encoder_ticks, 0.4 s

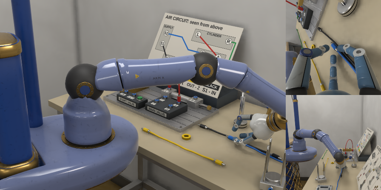R joints 23 78 -12 44 48 100 36, 573 -92 32, -19 78 -60, 15 -58 -80, 25, tips 0 -20 147, 18 10 146, -17 10 146. Torso joints 580. Base. Camera -334 -1049 731, 44 80 -40, 87 -49 0
2307,2941,1913,2552,2594,3188,2463,25,0,-20,147,18,10,146,-17,10,146,580,0,0,2048

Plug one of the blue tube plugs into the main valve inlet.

2285,2925,1918,2619,2594,3142,2439,25,0,-20,147,17,11,147,-18,10,147,580,0,0,2048
